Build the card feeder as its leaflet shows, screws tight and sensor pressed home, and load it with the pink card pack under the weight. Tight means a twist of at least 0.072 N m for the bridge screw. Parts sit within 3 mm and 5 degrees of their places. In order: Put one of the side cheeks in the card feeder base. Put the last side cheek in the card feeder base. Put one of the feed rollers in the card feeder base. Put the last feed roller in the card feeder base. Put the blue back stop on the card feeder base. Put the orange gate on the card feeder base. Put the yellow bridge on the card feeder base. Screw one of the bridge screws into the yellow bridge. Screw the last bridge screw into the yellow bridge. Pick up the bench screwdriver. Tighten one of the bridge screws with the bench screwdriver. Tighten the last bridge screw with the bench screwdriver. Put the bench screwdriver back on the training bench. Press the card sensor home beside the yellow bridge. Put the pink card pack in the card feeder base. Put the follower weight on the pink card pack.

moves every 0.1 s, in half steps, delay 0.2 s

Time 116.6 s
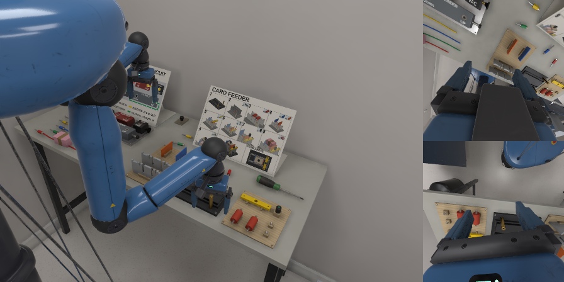C535 R510686425500600500403500523094e444653386 L438647535500600500597500477094e391611474

hold
B501498495
B504494481
B508488464
B511483450
B512480441
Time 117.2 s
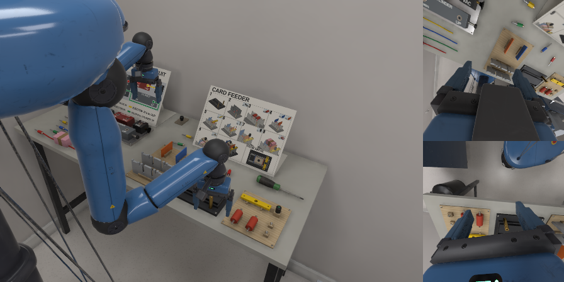C535 R514685419501600500404501528094e447653385 L448646533501600500596499472094e399611475

B512479437
B512481441
B510484451
B507489466
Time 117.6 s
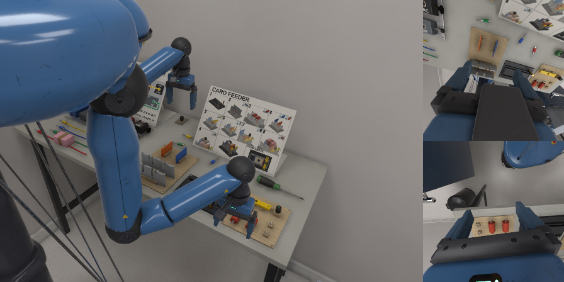C535 R530686399500600500411500545094e456653377 L487647523499600499589500455094e426611475

B503495483
hold
hold
hold
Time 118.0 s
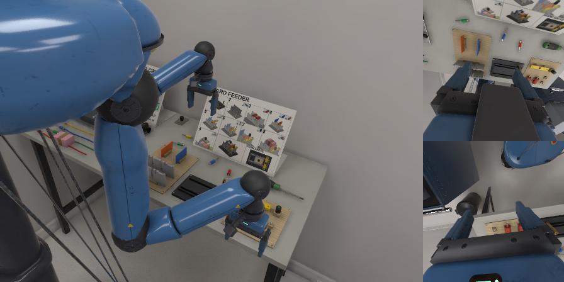C535 R534686391500600500414500551094e459653374 L499647517500600500586500449094e435611474

hold
hold
hold
hold
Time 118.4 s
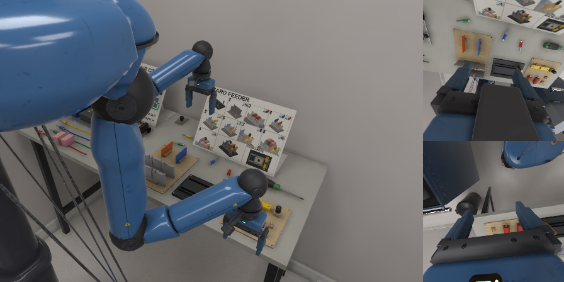C535 R533686391500600500414500551094e459653374 L498647518500600500586500449094e435611474

hold
hold
L496502499500504500460
L493508496500508500460
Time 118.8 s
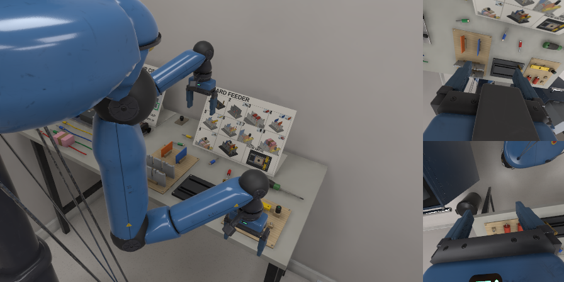C535 R533686391500600500414500551094e459653374 L498647518500600500586500449094e435611474

L487514494500514500460
L478520491500522500500
L473526489500528500460
L467530486500532500464
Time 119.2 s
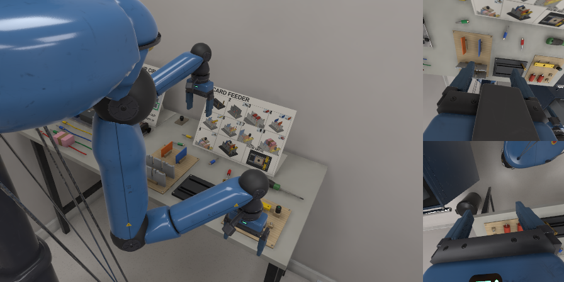C535 R534686391500600500414500551094e459653374 L495650516500600500580500440068e432615473

L465534488500534500500
L468536487500534500500
L468534487500534500500
L467532486500534500500
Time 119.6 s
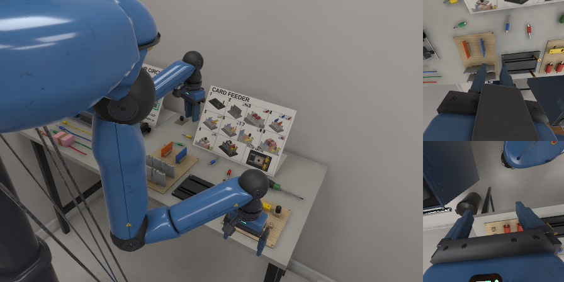C535 R533686391500600500414500551094e459653374 L488657514500600500562500422032e426624469

L465532488500534500500
L465532488500534500500
L465532485499534501500
L465530485499536501500
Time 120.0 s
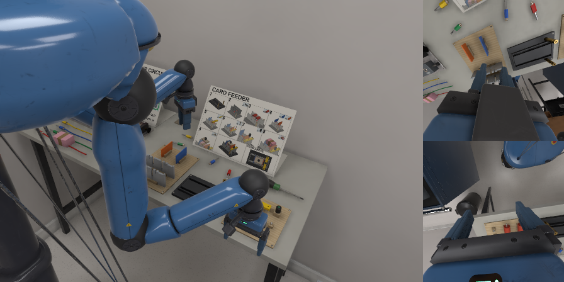C535 R533686391500600500414500551094e459653374 L481664511501600500540500408032e419631466

L465530485500536500500
L467532486500534500500
L467532486500534500500
L464532486500534500500
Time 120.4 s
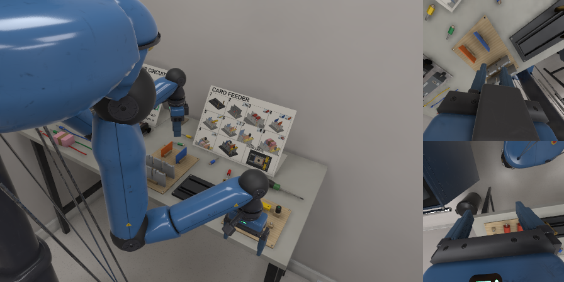C535 R533686391500600500414500551094e459653374 L473671507500600499514499401032e412637461

L464532486501534501500
L467532486501534501500
L467532486500534500500
L467532486500534500500
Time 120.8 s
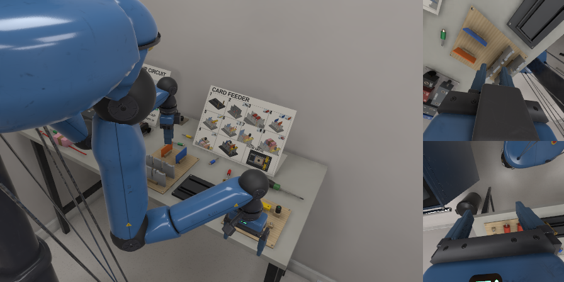C535 R533686391500600500414500551094e459653374 L466678504500600500487500401032e405642457

L467532486500534500500
L468532487500534500500
L471528490500530500500
L475522491499524501500
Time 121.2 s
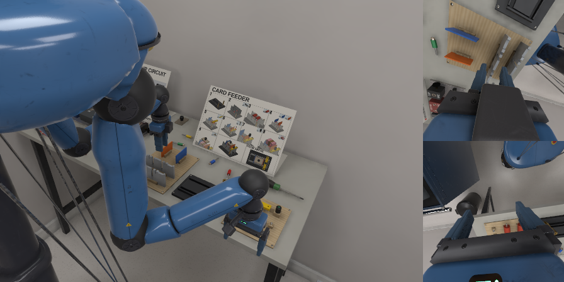C535 R533686391500600500414500551094e459653374 L459686501500600500461500408032e398646452

L484514494500516500500
L491510495500508500500
L497504497500504500500
hold
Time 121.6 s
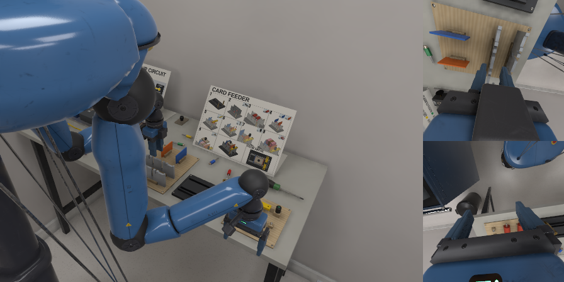C535 R533686391500600500414500551094e459653374 L455689500500600500450500414032e395648450

hold
L500504500
L500510500
L499520501
L499530501
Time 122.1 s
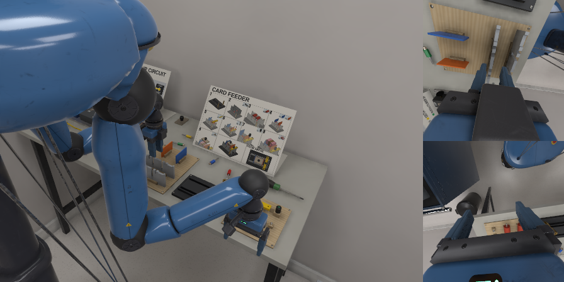C535 R533686391500600500414500551094e459653374 L455690500500600500449500414032e395648450

L500540500500502500500
L500544500
L501540501501502501500
L500534503
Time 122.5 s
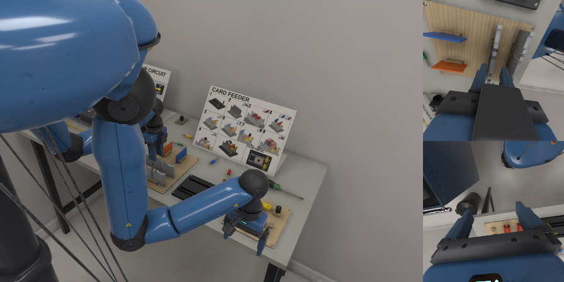C535 R533686391500600500414500551094e459653374 L455698500500600500448499414032e394648449

L501524501
L500514500
hold
hold
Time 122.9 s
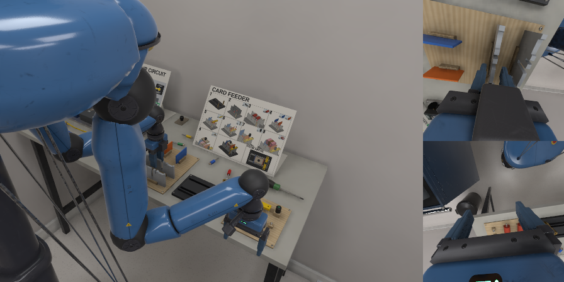C535 R533686391500600500414500551094e459653374 L455704500499600500448500415032e394648449

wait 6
L501500501500498500468
L502500504
L500500503499498499500
hold
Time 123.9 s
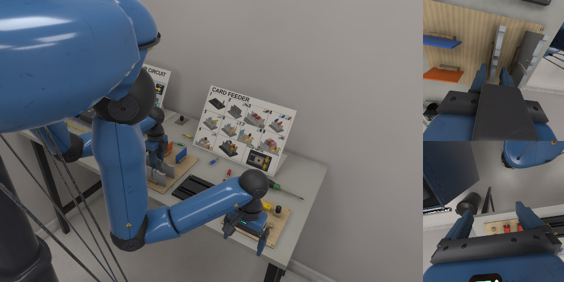C535 R533686391500600500414500551094e459653374 L455705501499600500449500414032e394648449

hold
hold
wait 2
L500492500
L500482500
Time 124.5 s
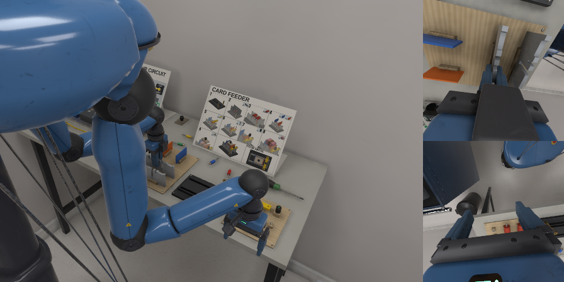C535 R533686391500600500414500551094e459653374 L455705501499600500449499414012e394648449

L500466500
L504456498
L519458491
L537468483
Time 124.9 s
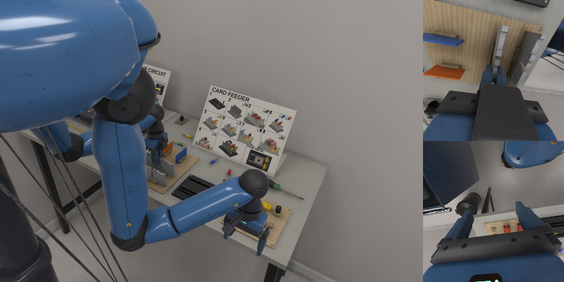C535 R533686391500600500414500551094e459653374 L455699501500600500449500414012e394648450

L553482475
L564494469
L569500468
L569500468
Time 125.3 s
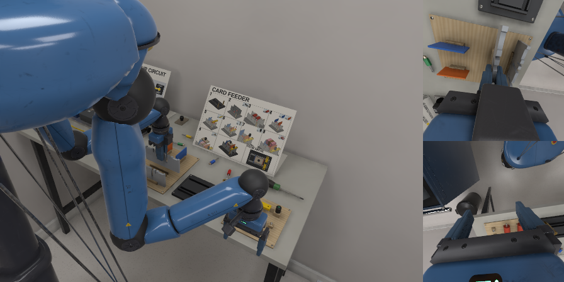C535 R533686391500600500414500551094e459653374 L464694496499600500449499414012e401646451

L568498467
L568498467
L568498467
L568498467
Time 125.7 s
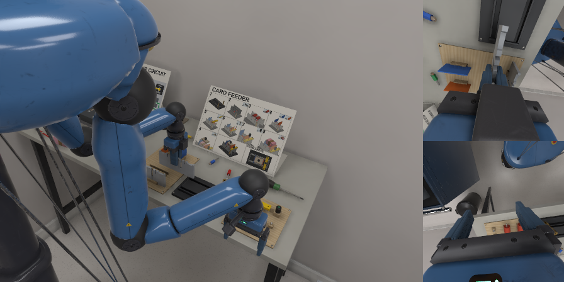C535 R533686391500600500414500551094e459653374 L480694489499600500449499414012e411641451

L568498467
L569498465
L569498465
L565500470
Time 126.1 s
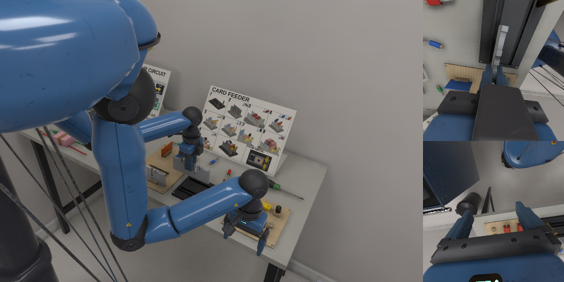C535 R533686391500600500414500551094e459653374 L495694482499600500449499414012e422635451

L547510478
L525518487
L510520495
L501516499
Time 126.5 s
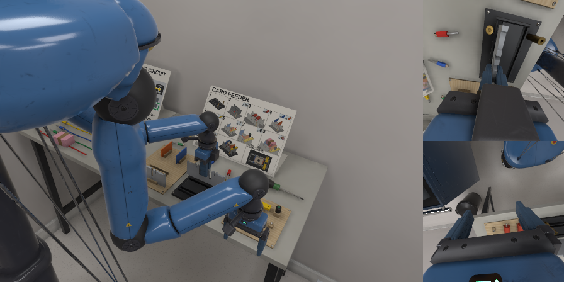C535 R534686391500600500414500551094e459653374 L507696476499600500449499414012e432627451

L499508501
hold
L500500500
hold
